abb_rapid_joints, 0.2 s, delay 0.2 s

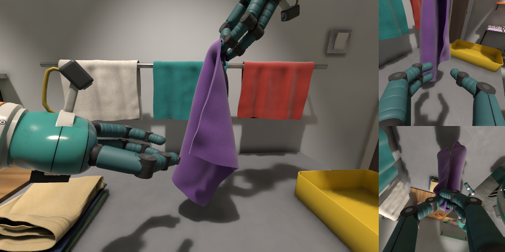R joints 95 59 -57 88 115 -81 -145, 505 -84 1142, 4 53 -85, -95 -25 -20, 0, tips 0 -5 143, 12 4 144, -12 10 146. L joints 41 60 -46 132 -140 29 -65, 418 26 986, 48 -81 -34, -86 -51 0, 33, tips 0 25 145, 12 -25 146, -12 -25 146. Torso joints 480. Base. Head -3 15. Camera 201 -5 1083, 96 -5 -26, -5 -100 0
T_ROB_R: MoveAbsJ [95.0,58.7,-56.7,87.9,114.9,-80.7,-144.7], vmax, fine, tool0;
T_ROB_R: g_MoveTo 0.0;
T_ROB_R: Set_thumb [0.0,-5.1,143.0];
T_ROB_R: Set_index [11.5,4.0,144.0];
T_ROB_R: Set_middle [-11.5,9.5,145.7];
T_ROB_L: MoveAbsJ [40.9,59.9,-46.1,132.4,-139.8,29.1,-64.9], vmax, fine, tool0;
T_ROB_L: g_MoveTo 32.8;
T_ROB_L: Set_thumb [0.0,25.1,144.9];
T_ROB_L: Set_index [11.5,-25.0,146.1];
T_ROB_L: Set_middle [-11.5,-24.6,146.0];
Set_torso [479.6];
Set_base [0.0,0.0,0.0];
Set_head [-3.0,15.0];

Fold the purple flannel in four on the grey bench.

T_ROB_R: Set_thumb [0.0,-0.1,140.8];
T_ROB_R: Set_index [11.5,2.3,143.5];
T_ROB_R: Set_middle [-11.5,2.9,143.1];
T_ROB_L: MoveAbsJ [53.6,57.8,-56.0,123.5,-127.5,22.4,-73.6], vmax, fine, tool0;
T_ROB_L: g_MoveTo 28.1;
T_ROB_L: Set_thumb [0.0,23.6,145.4];
T_ROB_L: Set_index [11.5,-23.3,147.0];
T_ROB_L: Set_middle [-11.5,-22.8,147.0];
Set_base [-0.1,0.0,0.0];
